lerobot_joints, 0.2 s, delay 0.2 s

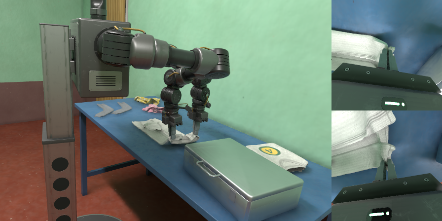R joints 86 5 -117 117 -69 -23 13, 390 -65 70, 14 2 -99, 14 -99 -1, 7. L joints 84 -12 -112 60 -69 5 -8, 534 -44 69, 0 0 -100, 14 -99 0, 3. Torso joints 780. Base. Camera -133 -1071 541, 41 86 -29, 91 -41 8
{"right_j1.pos": 86.1, "right_j2.pos": 4.9, "right_j3.pos": -116.7, "right_j4.pos": 117.0, "right_j5.pos": -68.7, "right_j6.pos": -23.3, "right_j7.pos": 12.7, "right_grip.pos": 7, "left_j1.pos": 84.1, "left_j2.pos": -12.3, "left_j3.pos": -112.5, "left_j4.pos": 59.8, "left_j5.pos": -68.8, "left_j6.pos": 5.2, "left_j7.pos": -7.8, "left_grip.pos": 3, "t1.pos": 780.2, "forward.pos": 0.0, "left.pos": 0.0, "turn_left.pos": 0.0}

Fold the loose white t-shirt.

{"right_j1.pos": 88.6, "right_j2.pos": 1.1, "right_j3.pos": -114.0, "right_j4.pos": 117.3, "right_j5.pos": -71.5, "right_j6.pos": -19.8, "right_j7.pos": 20.9, "right_grip.pos": 6, "left_j1.pos": 86.9, "left_j2.pos": -9.2, "left_j3.pos": -111.0, "left_j4.pos": 65.6, "left_j5.pos": -70.2, "left_j6.pos": 5.8, "left_j7.pos": -9.4, "left_grip.pos": 5, "t1.pos": 780.2, "forward.pos": 0.1, "left.pos": 0.0, "turn_left.pos": 0.0}
